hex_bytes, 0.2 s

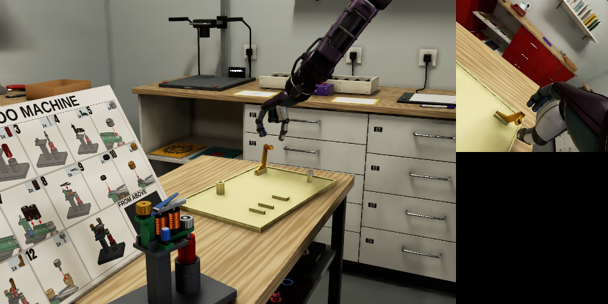R 107 293 1213, -5 100 5, -81 -7 58, 38, tips 12 14 105, 20 65 105, 6 65 106, -8 34 55, -18 33 50. Base. Camera 402, 0 27 96, 100 0 0

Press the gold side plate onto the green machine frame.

81482E86A8028067D6867800800800800800800800800800800800800800800800800800800
